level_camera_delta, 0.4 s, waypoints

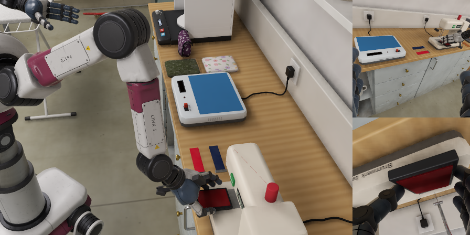R 86 836 648, 63 77 8, 9 -18 98, 66, tips 0 -18 148, 23 61 148, 0 65 147, -23 65 147. L -419 574 1266, 89 24 -40, -37 -14 -92, 126, tips 0 76 145, 23 -74 147, 0 -74 147, -23 -74 147. Camera 920, -1 63 78, 100 1 0

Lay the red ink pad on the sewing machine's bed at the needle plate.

R506503505497502491485t500510497i500481503m500500500r500500500 L500500500
